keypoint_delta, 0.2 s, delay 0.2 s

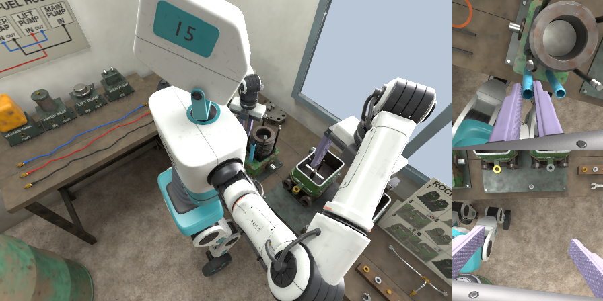R 270 500 264, 0 100 0, 49 0 -87, 128. L 87 773 653, 0 100 0, 90 0 -43, 17. Base. Camera 1036, 0 81 58, 100 -1 0

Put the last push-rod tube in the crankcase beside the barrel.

R500500500 L510511489485501508517501493 B500500500
